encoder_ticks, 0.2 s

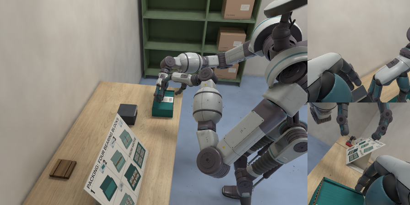R joints 46 44 -31 101 98 -60 -57, 650 -134 95, 9 39 -92, 20 89 40, 37, tips 22 31 153, 30 88 155, 6 88 154. L joints 61 28 -64 135 -6 -90 67, 579 -67 226, 44 -17 -88, -88 9 -46, 60, tips 21 -18 153, 29 -98 155, 5 -98 155. Torso joints 500. Base. Camera 493 1080 1018, 13 -78 -61, -99 -16 -1
2574,2543,1691,3193,3160,1368,1405,37,22,31,153,30,88,155,6,88,154,2738,2363,1316,3588,1984,1019,2815,60,21,-18,153,29,-98,155,5,-98,155,500,0,0,2048

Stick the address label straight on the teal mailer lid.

2571,2542,1692,3193,3162,1370,1402,41,21,27,154,30,87,155,5,88,154,2739,2363,1317,3587,1985,1019,2814,60,21,-18,153,29,-97,155,5,-97,155,500,0,0,2048
